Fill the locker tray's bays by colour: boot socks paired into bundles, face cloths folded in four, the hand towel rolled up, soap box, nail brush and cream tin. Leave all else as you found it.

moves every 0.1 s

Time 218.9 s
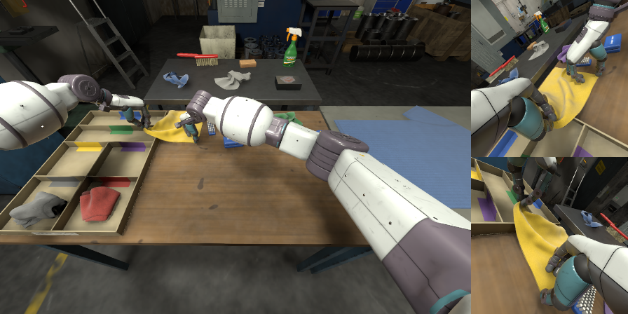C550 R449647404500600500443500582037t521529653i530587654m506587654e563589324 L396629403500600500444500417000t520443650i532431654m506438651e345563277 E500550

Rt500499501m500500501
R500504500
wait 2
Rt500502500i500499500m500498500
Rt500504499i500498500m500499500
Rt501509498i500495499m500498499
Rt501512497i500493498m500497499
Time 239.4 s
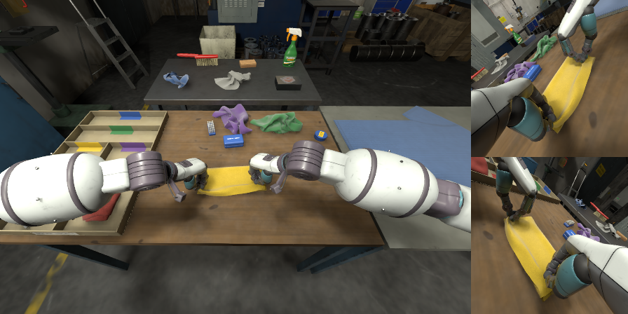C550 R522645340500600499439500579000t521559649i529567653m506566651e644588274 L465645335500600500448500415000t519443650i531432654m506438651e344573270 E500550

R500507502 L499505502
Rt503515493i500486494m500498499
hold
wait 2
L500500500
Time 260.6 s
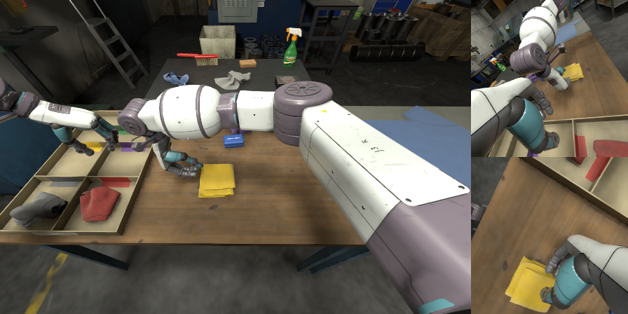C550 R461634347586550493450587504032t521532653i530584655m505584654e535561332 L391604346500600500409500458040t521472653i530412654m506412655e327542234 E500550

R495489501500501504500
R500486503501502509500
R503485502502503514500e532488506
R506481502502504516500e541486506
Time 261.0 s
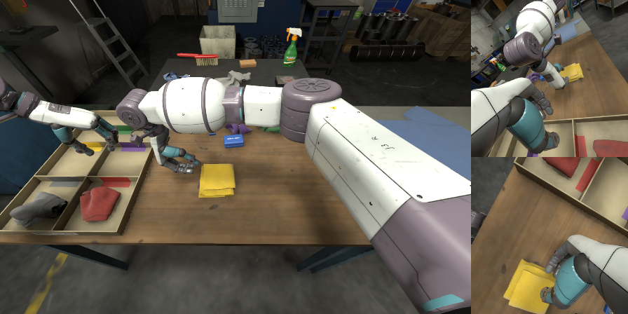C550 R460629347580560492441580507032t521532653i530584655m505584654e541559333 L391604346500600500409501458040t521472653i530412654m506412655e327542234 E500550

R509477501502505516500e544490504
R511475501501504517500e547496501
R513474502501504516500
R513478502501504513500
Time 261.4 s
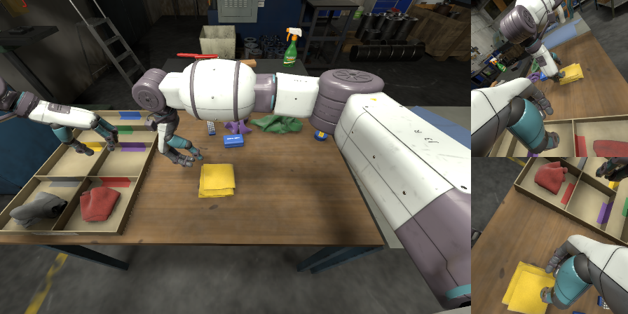C550 R463620348564576490425565512032t521532653i530584655m505584654e559556334 L391604346500600500409501458040t521472653i530412654m506412655e327542234 E500550

R511484502501503510500
R506491501 L500500500
hold
hold
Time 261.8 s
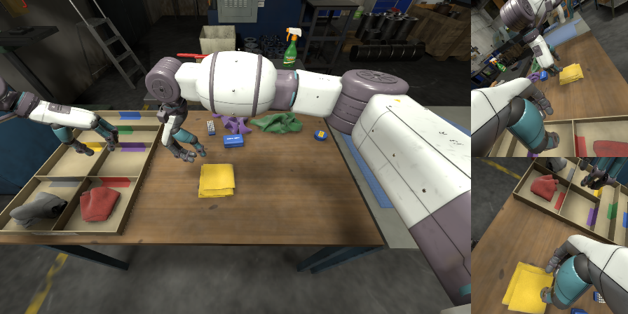C550 R465616348556582490419557515032t521532653i530584655m505584654e567556333 L391604346500600500409500458040t521472653i530412654m506412655e327542234 E500550

hold
hold
R508497502501503503500 L501500500
R518495504502505506500
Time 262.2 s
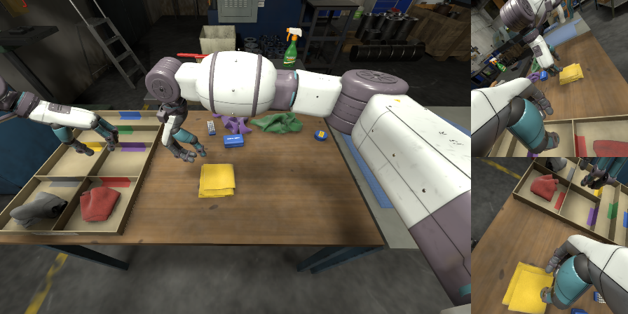C550 R466615348556582489419557516032t521532653i530584655m505584654e568556333 L392604346500600500409500458040t521472653i530412654m506412655e327542234 E500550

R530493507503508509500 L503500501
R537492509504510512500e558503486 L504500501
R542490511505512513500 L506500501
R543489510505512513500 L506500500
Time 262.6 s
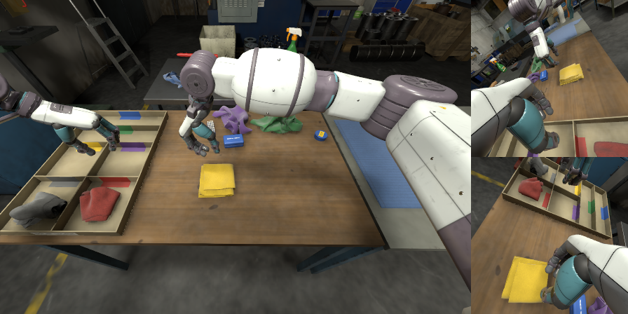C550 R479612352541590488415543530032t521532653i530584655m505584654e590557328 L393604346500600500409500458040t521472653i530412654m506412655e327542234 E500550

R542492511504512513500 L507500500
R541494512504512513500 L508501500500501500500
R540497514504512512500e553507469 L511501501500502500500
R540497515504511510500e548504469 L514501502500504500500
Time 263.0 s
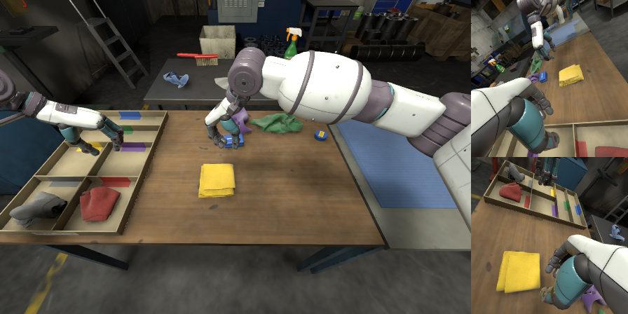C550 R495610357522597489415525547032t521532653i530584655m505584654e613560316 L396604346500600500409500459040t521472653i530412654m506412655e327543236 E500550

R541499517504510508500e542502471 L520503502500507501500
R543501518504510506500 L528505501499509501500
R545502519504510504500 L538506501499510500500e506507526
R546501520503509504500 L546506502500511500500e508507531
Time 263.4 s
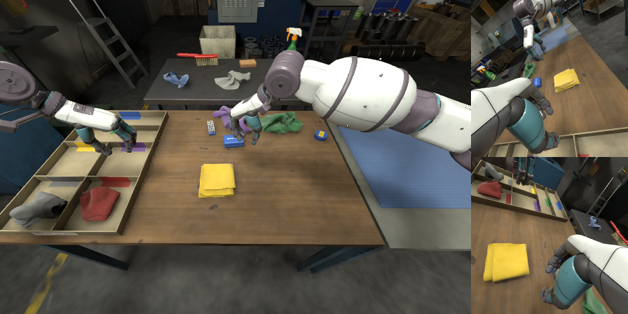C550 R511610364511599492421514559032t521532653i530584655m505584654e629561304 L407606347500600500405500470040t521472653i530412654m506412655e329545244 E500550

R546500522504509504500 L552508501500511500500e510509535
R544502523503509504500 L556511500500511500500
R540500523504509504500 L556510501500511500500
R535499523504509504500 L554511502500511500500
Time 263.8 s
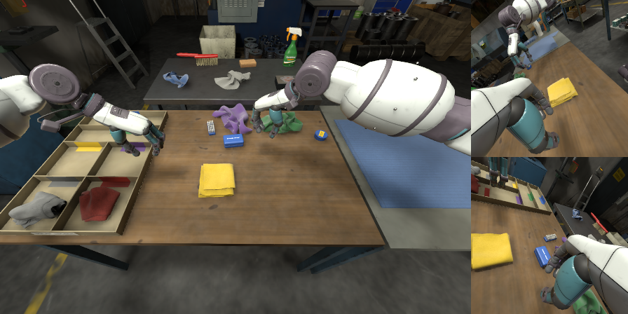C550 R529609373505600496428506569032t521532653i530584655m505584654e639561294 L428609347499600500401499485040t521472653i530412654m506412655e334549259 E500550

R528500521504509504500e514498484 L552512502500511500500
R523500520503509504500t500499500i500501500m500501500e510498488 L551511503500510500500
R518500518503507502500 L548510502500507499500
R515502516501504501500i500501500m500501500 L545510500e518509529
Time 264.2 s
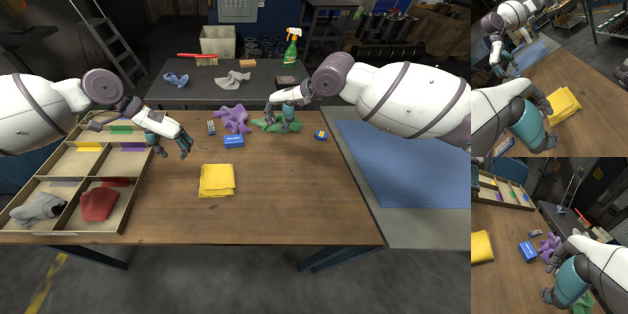C550 R539610381499600500437500578033t521531653i530585655m505585654e644561289 L449614348499600500400499498040t521472653i530412654m506412655e342555275 E500550

R512502514501503500500t500499500 L544512499e519508528
R510502514500503500500i500501500m500501500 L546511500501501500500
R509504513500503500500t500499500 L545514500
R508505514500503500500t500498500i500502500m500502500 L543514501500501499500
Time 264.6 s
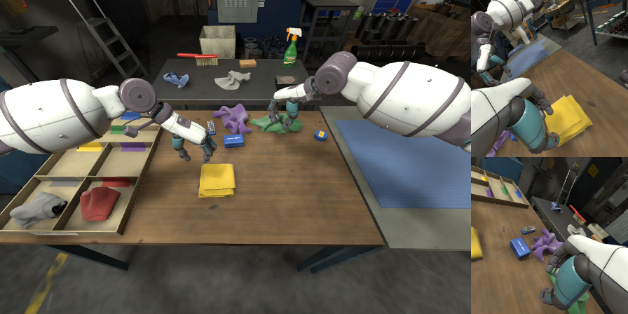C550 R543611387499600499440500580034t521531653i530586655m505586654e644561289 L467619348499600500400499500040t521472653i530412654m506412655e351560287 E500550

R507505514i500501500 L543513501500501499500e524511527
R505505513501502500500i500501500 L544512500e526509527
R503504511501502500500 L537510500501501500500e522507522
R501503508 L527508500
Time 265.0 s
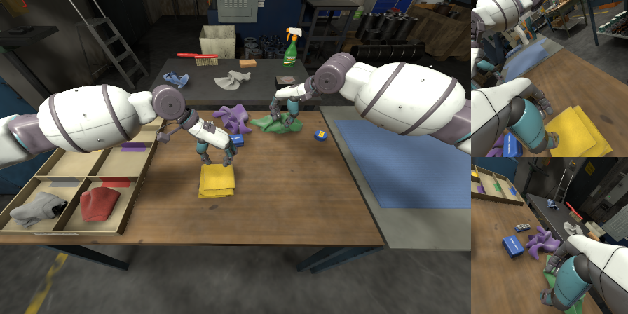C550 R545613392499600500443499582037t521529653i530587655m505587654e642562290 L484624348499600500400499501040t521472653i530412654m506412655e361564297 E500550

R500503503500501500500 L513504500
hold
hold
hold
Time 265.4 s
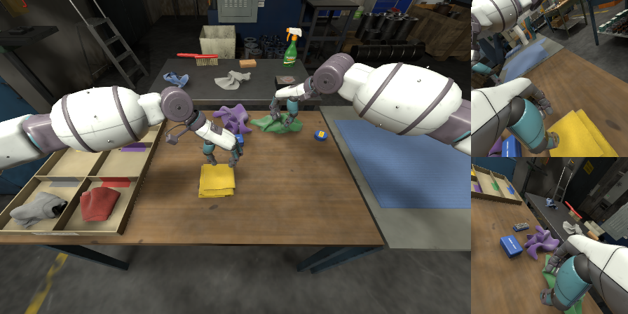C550 R545613393499600500443499582037t521529653i530587655m505587654e642563291 L488625348499600500400499501040t521472653i530412654m506412655e363565299 E500550

R500500500
hold
hold
L503506500
L505512500500499500500t500501500i500499500
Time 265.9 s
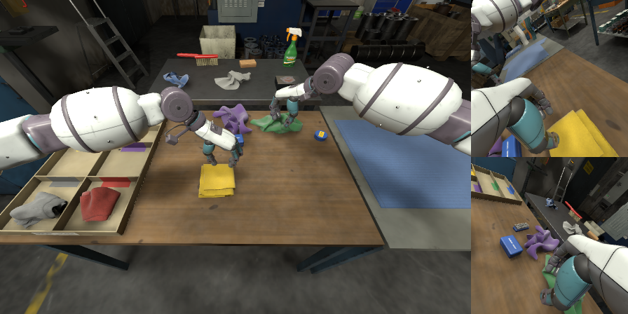C550 R545613393499600500443499582037t521529653i530587655m505587654e642563291 L488626348499600500400499501040t521472653i530412654m506412655e363565299 E500550

L508519499500497499500
L509523499500496499500m500499500
L509525499500496499500
L507522500500496500500
